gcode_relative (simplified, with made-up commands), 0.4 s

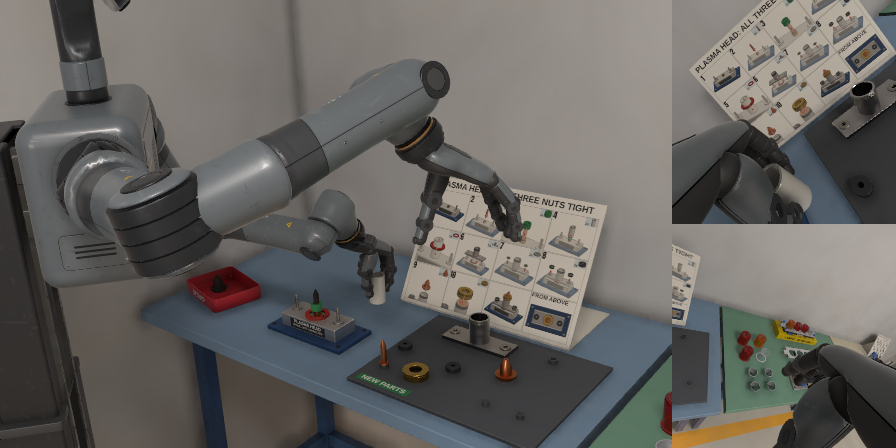R 543 -269 439, 0 0 -100, 100 0 0, 96, tips 17 -13 122, 29 106 123, 6 107 125, -18 107 121. L 519 247 124, -1 1 -100, -77 -64 0, 25, tips 16 -24 123, 25 -66 125, 6 -65 125, -14 -43 56. Camera 231 -1270 853, 13 93 -35, 98 -16 -7

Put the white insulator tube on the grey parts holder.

T1 G91 G1 X0.1 Y0.1 Z0.0
T2 G91 G1 X63.1 Y-49.4 Z-33.8 A0.0 B0.0 C0.0 S10.8
